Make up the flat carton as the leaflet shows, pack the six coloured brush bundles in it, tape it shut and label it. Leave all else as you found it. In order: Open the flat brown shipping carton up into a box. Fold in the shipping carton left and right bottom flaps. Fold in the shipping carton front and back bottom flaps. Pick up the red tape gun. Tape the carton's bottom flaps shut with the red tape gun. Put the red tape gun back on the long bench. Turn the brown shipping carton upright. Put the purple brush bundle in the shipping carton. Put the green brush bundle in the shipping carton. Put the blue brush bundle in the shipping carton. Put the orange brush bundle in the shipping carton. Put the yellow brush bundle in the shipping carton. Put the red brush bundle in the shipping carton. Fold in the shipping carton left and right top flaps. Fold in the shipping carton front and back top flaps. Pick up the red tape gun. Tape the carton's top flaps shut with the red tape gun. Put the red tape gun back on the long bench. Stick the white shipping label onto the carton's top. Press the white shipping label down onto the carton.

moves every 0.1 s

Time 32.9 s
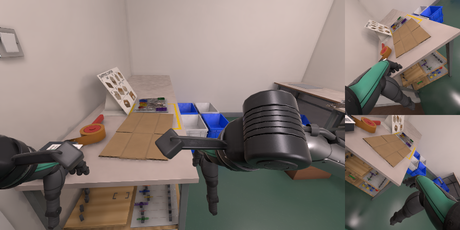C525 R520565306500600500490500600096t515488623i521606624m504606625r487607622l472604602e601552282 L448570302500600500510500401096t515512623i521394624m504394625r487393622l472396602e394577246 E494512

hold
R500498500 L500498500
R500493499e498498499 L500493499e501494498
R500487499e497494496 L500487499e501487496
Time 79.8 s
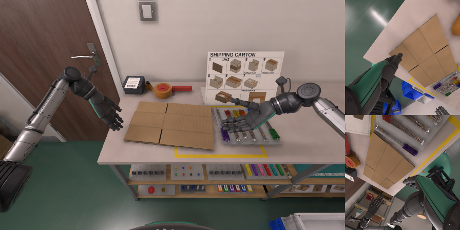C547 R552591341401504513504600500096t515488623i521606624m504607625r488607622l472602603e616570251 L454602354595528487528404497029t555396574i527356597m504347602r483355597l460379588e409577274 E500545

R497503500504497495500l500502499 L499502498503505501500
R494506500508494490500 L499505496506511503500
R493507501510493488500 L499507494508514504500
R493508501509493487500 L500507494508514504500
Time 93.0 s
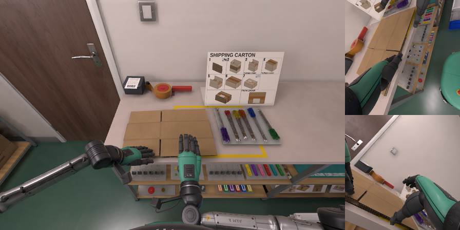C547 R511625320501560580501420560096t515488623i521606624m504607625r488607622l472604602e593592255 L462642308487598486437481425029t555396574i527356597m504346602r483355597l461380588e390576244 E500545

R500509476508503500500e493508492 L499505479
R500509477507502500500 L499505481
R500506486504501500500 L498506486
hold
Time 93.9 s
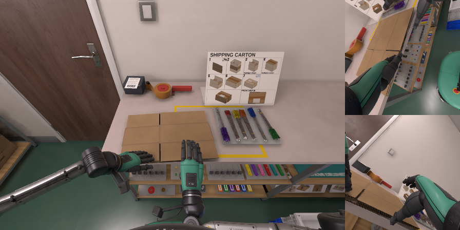C547 R514627318501559581501419559096t515488623i521606624m504607625r488607622l472604602e594591254 L462642303487598486437480425029t555396574i527356597m506347602r483355597l461380588e388574241 E500545

R519494539488496500500e523478514
R517497538488497500500 Lm502513512
R515500539488498500500 L498506496
R512504539488499500500
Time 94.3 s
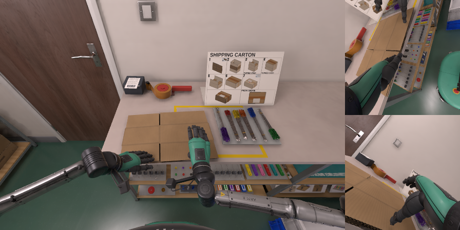C547 R521627334498572570498430572096t515488623i521606624m504607625r488607622l472604602e601584259 L462642303487598486437480425029t555396574i527356597m505347602r483355597l461379588e387574241 E500545

R510507538489500500500e502490516
R508510531491500500500
R507511523494500500500
R504511512 Lm502512512
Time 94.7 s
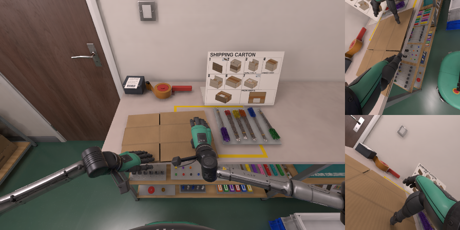C547 R525631347498580559498441580096t515488623i521606624m504607625r488607622l472604602e601581264 L462642303487598486437480425029t555396574i527356597m505347602r483355597l461379588e387574241 E500545

R501510503
R501507493501502500500
R503506486501504499500
R504504482502504499500t501495498
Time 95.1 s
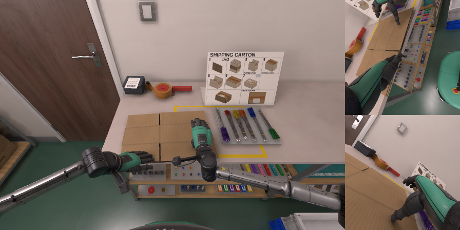C547 R526633346500580560500440580096t515495625i521606624m504607625r488607622l472604602e600582263 L462642303487598485437480425029t555396574i527356597m505346602r483355597l461379588e388574241 E500545

R504503480503504500500t500491497 Lm502513512
R504502479503505500500t500489496
R503502479503506499500t499488496e498505493
R502501480503505499500t499488496
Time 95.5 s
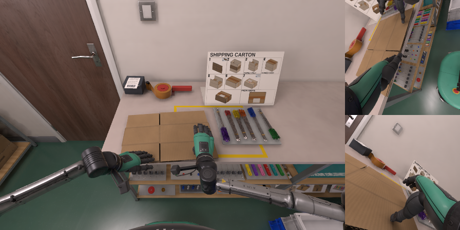C547 R527632338504578563505437578096t516493624i521606624m504607625r488607622l472604602e601584260 L462642303487598486437480425029t555396574i527356597m505347602r483355597l461379588e387574241 E500545

R501499481503504499500t499487496
R501491486503503499500
R500485491504502499500t499491496 Lm501512512
R501487497t500501500
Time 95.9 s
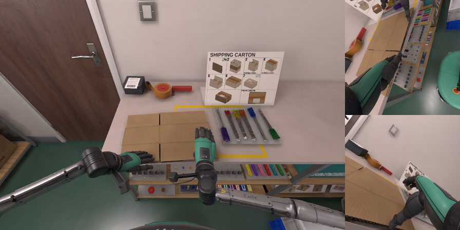C547 R528629332507575566508434575096t515480620i521606624m504607625r488607622l472604602e601585257 L462642303487598486437480425029t555396574i527356597m504347602r483355597l461379588e387574241 E500545

R500495499t500506502
R500499500t500507503 Lm502512511
hold
R499500499500499500500 L498505497
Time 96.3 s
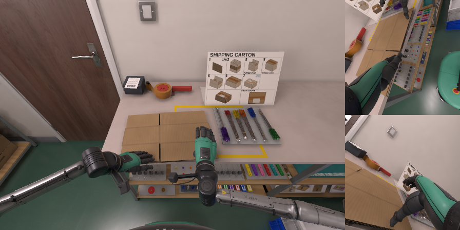C547 R528627332508574567508433574096t515486622i521606624m504607625r488607622l472604602e601584257 L462642303487598485437480425029t555396574i527356597m504347602r483355597l461379588e387574241 E500545

R496499492502494500500t500501501 L498501497m502511511
R493498485504489500500 L498497497
R491498480506486500500 L498493498
R491499479506485501500 L498492499
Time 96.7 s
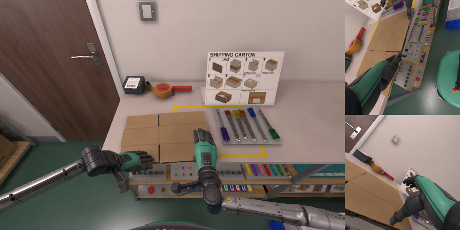C547 R525627327499571571498429571096t515488623i521606624m504607625r488607622l472604602e605582255 L462640302485598484437478425027t555396574i527356597m506352607r483355597l461379588e387574241 E500545

R491499481505486501500e512489496 L500492503497501502500m500507507
R492500483505487501500 L504493510498502501500m499502502
R492502485506487502500 L510495521499504500500m499497498
R492504486506488502500 L514498530499506500500m499490490
